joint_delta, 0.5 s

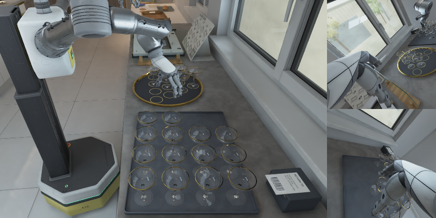R joints 112 87 -117 115 -109 82 -68, 523 -428 201, -1 0 -100, 46 -89 -1, 104, tips 9 -10 133, 25 109 136, 7 113 136, -11 113 131. L joints 10 95 19 127 110 -54 3, 517 347 384, 23 -21 -95, -71 63 -31, 104, tips 9 10 133, 25 -112 135, 6 -113 135, -11 -113 131. Torso joints 682. Base. Camera 227 -1237 704, 26 77 -58, 95 -32 0

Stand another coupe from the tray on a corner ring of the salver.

R458607484484431388349500t500500500i500503499m500500500r500500500 L502502497499500501499500i500500500m500500500 B500500500
